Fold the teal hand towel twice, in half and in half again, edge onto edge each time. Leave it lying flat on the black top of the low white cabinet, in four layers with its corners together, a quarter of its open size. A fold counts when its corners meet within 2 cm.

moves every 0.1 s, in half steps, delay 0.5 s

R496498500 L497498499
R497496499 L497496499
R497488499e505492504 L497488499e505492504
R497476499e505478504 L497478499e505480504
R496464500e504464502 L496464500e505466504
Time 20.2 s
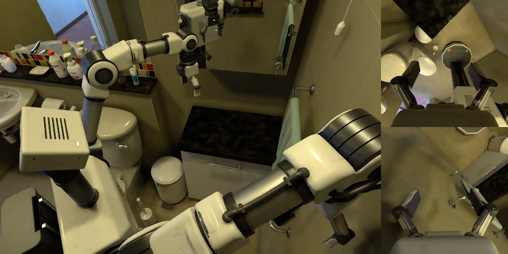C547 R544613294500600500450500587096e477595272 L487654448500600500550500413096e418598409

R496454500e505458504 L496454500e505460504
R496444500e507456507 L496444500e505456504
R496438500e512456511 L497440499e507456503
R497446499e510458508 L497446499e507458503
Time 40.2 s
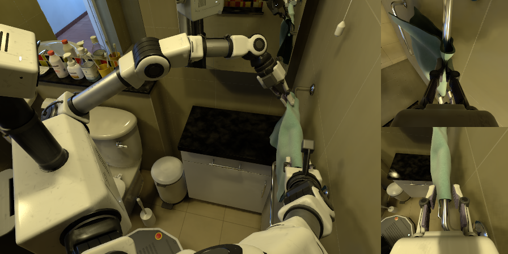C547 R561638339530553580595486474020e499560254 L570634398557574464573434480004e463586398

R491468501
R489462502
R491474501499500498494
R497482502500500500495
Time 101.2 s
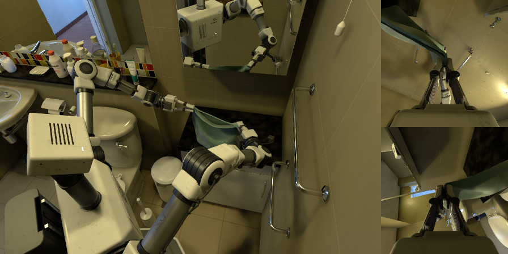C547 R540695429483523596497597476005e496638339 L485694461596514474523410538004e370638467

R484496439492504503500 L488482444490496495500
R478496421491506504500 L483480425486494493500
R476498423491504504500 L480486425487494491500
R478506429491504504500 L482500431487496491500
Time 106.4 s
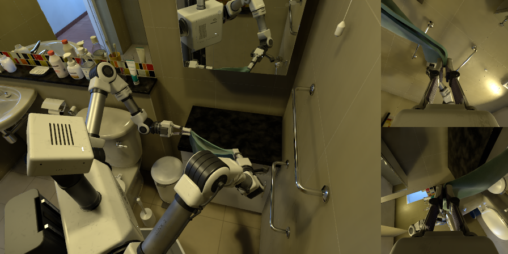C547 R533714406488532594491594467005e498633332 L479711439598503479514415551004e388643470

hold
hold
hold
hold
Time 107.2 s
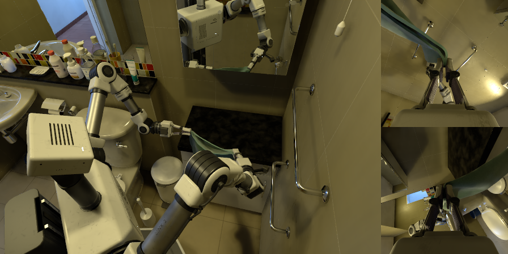C547 R533714406488532594491594467005e498633332 L479711439598503479514415551004e388643470

R529500567503502498500 L530490569500500504500
R529498564505502497500 L531490566500500504500
R529498564 L531490566502500506500
R528498563504504495500 L529490567503500505500
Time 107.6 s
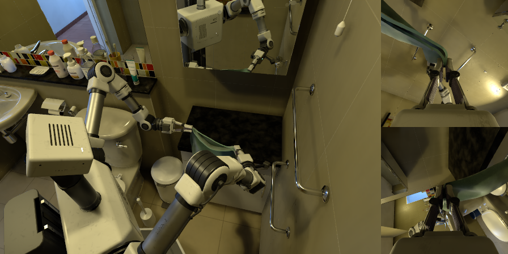C547 R536714414487532594493594467005e499638336 L483711447597505477517415551004e386643470

R527496561504506495500 L528490565502502503500
R526494559507506496500 L528490563502502503500
R527494556507508496500 L529488560504502502500
R527494556507508496500 L531488559505502504500
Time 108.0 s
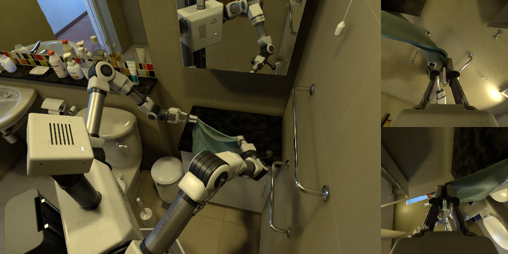C547 R543715428488530595494595469005e500647341 L489710461597509477520416550004e389642469

R527492554507510496500 L530488557505502504500
R526492552506512494500 L527488554504502502500
R527492549507516493500 L528490551504500502500
R525494546507518493500 L528492546507500503500
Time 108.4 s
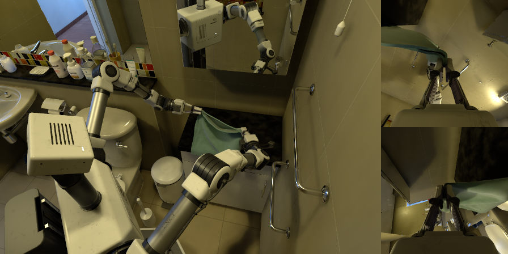C547 R548714440491528596496596472005e502656345 L495708474596512475523415548004e394642469

R524498541507518493500 L528496544507500503500
R523506535507518493500 L524504537507500503500
R517520527506516494500 L520520528509500503500
R511534517507512496500 L513534520511500502500
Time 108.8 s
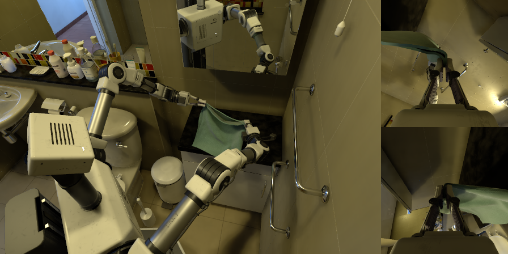C547 R554713452499525597498597475005e503666348 L501706486595514473525414545004e402644468

R506546510506508498500 L508546512511500502500
R504548507506506498500 L505548508511500502500
R501532502 L504532502
hold
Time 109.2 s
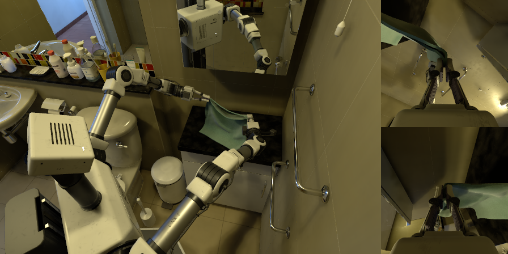C547 R559715460510521597499598479005e502677351 L507708494595517473528413541004e409647468

R495498492502502499500 L498498497
hold
hold
hold
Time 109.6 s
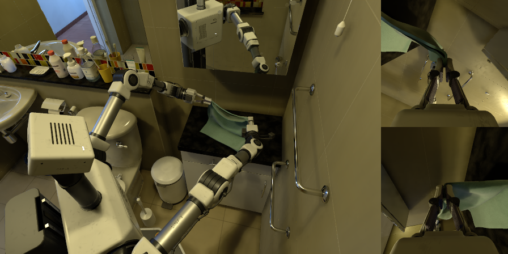C547 R560724463514518597499598482005e503692351 L508717497594520474529411535004e414653468

hold
R495496492
L497496495
L497494495
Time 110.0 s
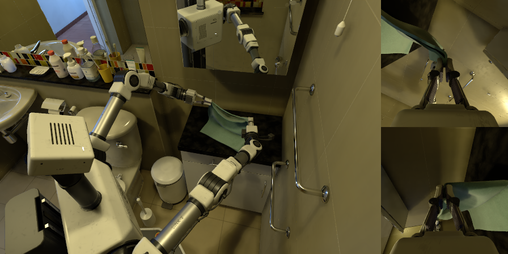C547 R560724463515518597500598482005e502692351 L508717497595520474529411535004e414653468

hold
hold
hold
hold
hold
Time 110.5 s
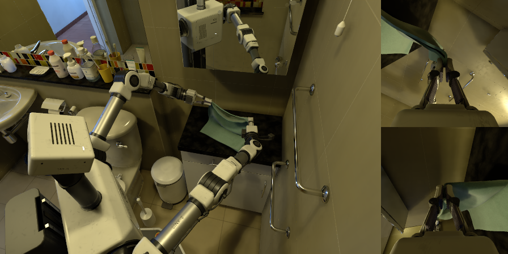C547 R560724463515518597500598482005e502692351 L508717496595520474529411535004e414653468

R494518490 L496524498504502502500
R490540488501502502500 L496548500505504504500
R489556486 L493566500507504503500
R487554484501502502500 L492564498507504503500
R483550478500500504500 L485560491508504505500
R479546471497500507500 L479558482507506507500
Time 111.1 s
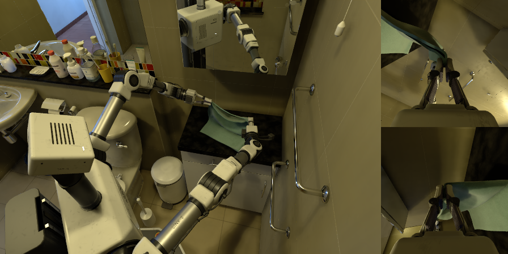C547 R560724463515518597500598482005e502693351 L508716496594520474529411535004e414653468

R476542466495498508500 L475556476508506509500
R473542465495496508500 L474554471507506507500
R473540465495496510500 L473550470507504507500
R474538467496494512500 L473548470507504507500
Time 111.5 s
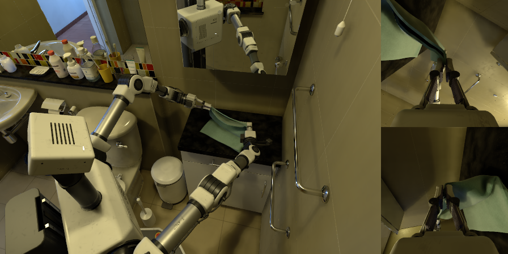C547 R559735461516518597498598482005e502697351 L507729497593523472532410531004e417661470

R477536467496494512500 L473544470507504507500
R477536467496494512500 L473542470507506507500
R479532471498496511500 L476540470507504507500
R480530472497496509500 L478538474506504506500
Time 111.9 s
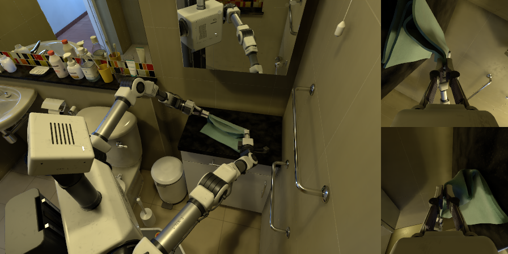C547 R555744456514521597493598480005e503692351 L502741493591529470537410525004e417665471

R485530476497496507500 L482536476504502507500
R487528480496496505500 L486532483503502508500
R491518487 L492520488
hold
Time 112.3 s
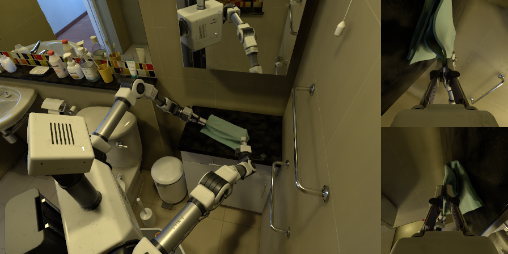C547 R551752450509525597487596477005e504691350 L497750487589534469541411520004e417666472

hold
hold
R498494497500500500511 L498494497501500502512
R500492496500500500512 L499494498503500501513
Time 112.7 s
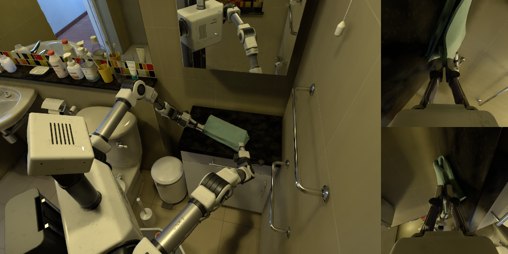C547 R548758447506527596483595474005e504692350 L495757483587538469545412518004e417668472

L499494498
R498496494 L497496499500500500500
R500496488 L490496499
R503496479 L484496501
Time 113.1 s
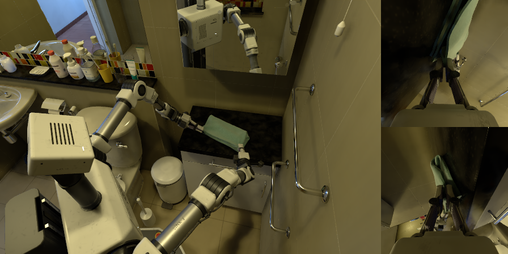C547 R548759447505527596483595474006e504692350 L494758483587539469545413518004e417668472

R507496470 L478494502
R507496467 L475494502
R509496466 L473496503
R508494464500498500508 L473496503500500500508
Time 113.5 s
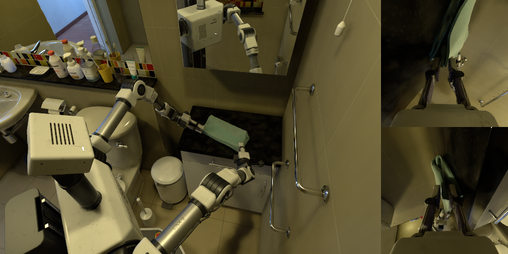C547 R548758446505527596483595474017e504691350 L494757483587539469546413517017e417668472

R501486457 L462488501503496501500
R494478449498500501516 L448478498506492501515
R485464443498500504500 L440464491506488501500
R477456439496498505508 L436456486504486502508
